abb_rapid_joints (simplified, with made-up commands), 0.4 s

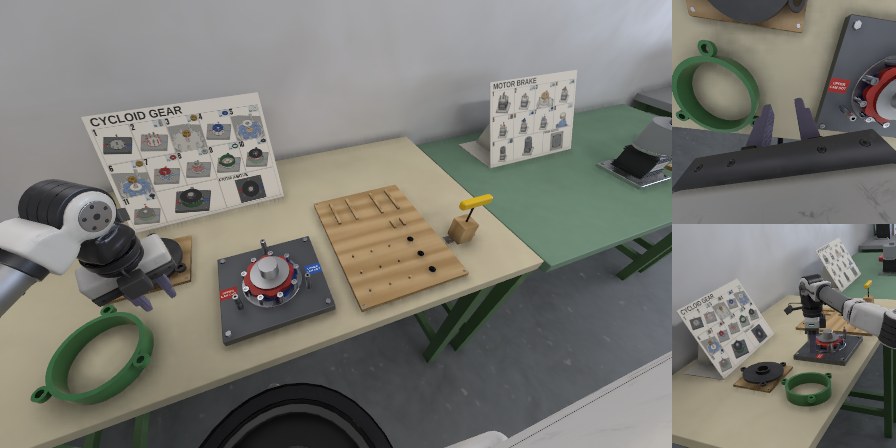R joints -92 95 77 125 81 96 -54, 586 191 94, 6 2 -100, 35 -94 1, 30. Torso joints 604. Base. Camera 246 -27 535, 66 -24 -72, -34 -94 0
MoveAbsJ [-92.3,94.7,76.7,125.2,81.1,95.8,-54.2], v10, fine, tool0;
g_MoveTo 30.4;
Set_torso [604.5];
Set_base [0.0,0.0,0.0];

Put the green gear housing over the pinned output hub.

MoveAbsJ [-95.7,91.4,81.4,119.2,84.7,96.6,-45.0], v200, fine, tool0;
